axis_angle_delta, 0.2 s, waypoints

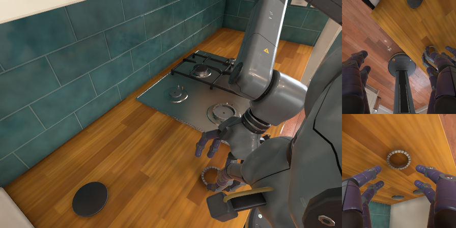R 585 -127 974, 42 2 -91, -3 100 0, 84, tips 22 -52 176, 22 51 176, -22 51 176, -22 -51 176. L 601 73 1141, 0 0 -100, 0 -100 0, 151, tips 22 88 176, 22 -88 176, -22 -88 176, -22 88 176. Camera 735 133 1460, -11 -71 -69, -99 17 -2

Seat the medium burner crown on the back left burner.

right position: 0.3 0.1 -0.8; gripper: 8.4; thumb: 0.0 0.0 0.0; index: 0.0 0.0 0.0; middle: 0.0 0.0 0.0
left position: 0.0 0.0 0.0
